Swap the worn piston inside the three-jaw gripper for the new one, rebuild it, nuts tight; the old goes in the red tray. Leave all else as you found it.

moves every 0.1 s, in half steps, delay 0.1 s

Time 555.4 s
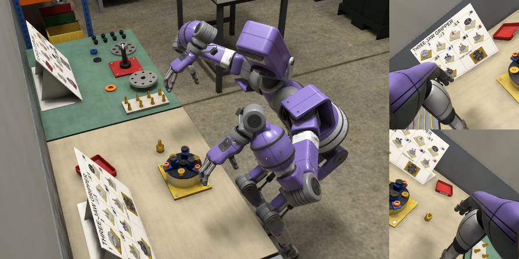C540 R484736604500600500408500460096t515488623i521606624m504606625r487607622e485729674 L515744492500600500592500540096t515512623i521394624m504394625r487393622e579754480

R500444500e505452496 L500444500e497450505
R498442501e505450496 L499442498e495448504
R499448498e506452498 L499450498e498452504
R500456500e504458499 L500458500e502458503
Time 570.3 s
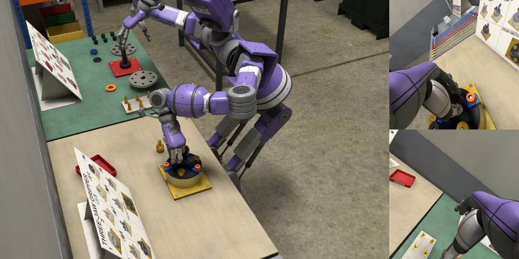C540 R434719659500600500410500457096t515488623i521606624m504606625r487607622e434711729 L475772537500600500454500589018t515470624i525438625m507437625r490457556e535713541

L499496498500534500500i501499500m501499500r500501500
L500496500500568500500t499501500i500499500m501498500e558504493
L500496500500600500500t499501500i500498500m500498500
L503500500500618500500t499504500i500496500m500496500
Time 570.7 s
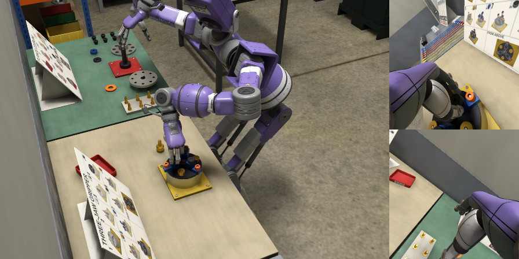C540 R434719659500600500410500457096t515488623i521606624m504606625r487607622e434711729 L475771537500600500478500598023t516473624i525436625m507435625r490458556e541714541

L502500499500620500500t500505500i499494500m500495500r500501505
L500502500501620502500t500503500i499496500m499496500
L500500500501618502500i499498500m499499500r500501505
L502500499501612502500r500501505
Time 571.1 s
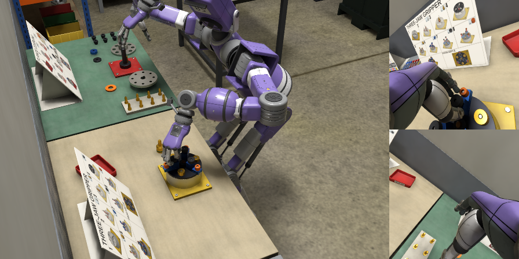C540 R434719659500600500410500457096t515488623i521606624m504606625r487607622e434711729 L475771537501600500557500582032t515477624i525430625m507430625r490459560e563721541

L500498497501602502500t500499500r500501505
L499500498501596502500
L499500498501596502500
L499500498501596502500
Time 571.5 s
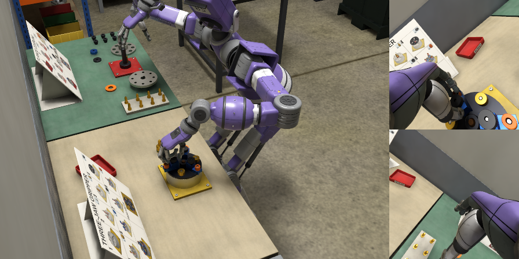C540 R434719659500600500410500457096t515488623i521606624m504606625r487607622e434711729 L475771537501600499598499520032t515476624i524430625m506430625r490460565e573725543

Re502500499 L500500500503600500500e457480488
L500500500502602499500
L499498498500610500500
L498502501500616500500
